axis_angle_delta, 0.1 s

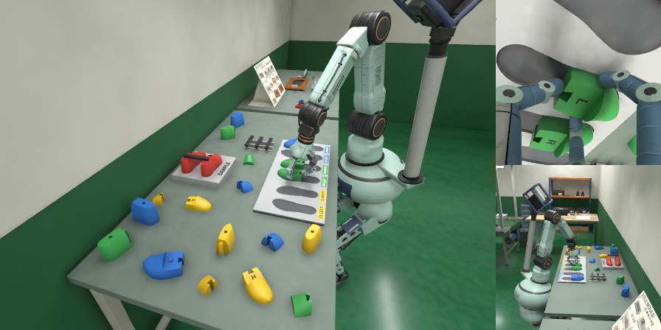R 321 68 30, 11 -7 -99, 81 -57 13, 53, tips 0 -28 144, 34 16 146, -35 16 146. Base. Camera 755 798 598, -26 -80 -54, -95 31 -1

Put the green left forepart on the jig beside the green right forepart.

position: 0.0 0.0 0.0; gripper: 6.0; thumb: 0.0 -0.5 0.0; index: 0.4 0.3 0.0; middle: -0.4 0.3 0.0
